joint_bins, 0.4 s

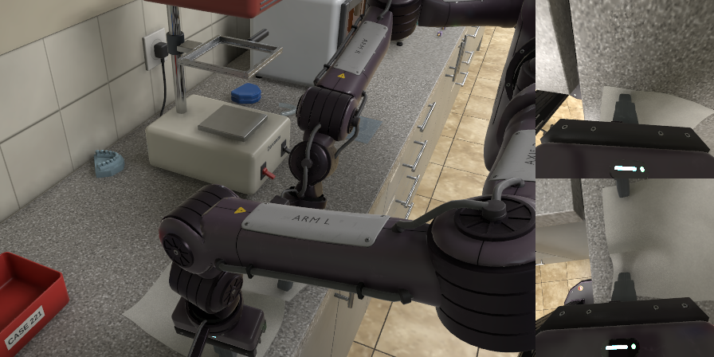R joints 88 -20 -110 71 -47 2 -85, 374 282 17, 1 41 -91, 100 -4 0, 0. L joints 89 87 -106 97 -69 11 15, 390 447 16, 3 -23 -97, 100 10 0, 0. Torso joints 795. Camera 144 852 647, 35 -74 -57, -90 -43 2

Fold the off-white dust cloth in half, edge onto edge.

126 128 126 126 130 127 127 10 127 126 127 125 129 130 127 7 128
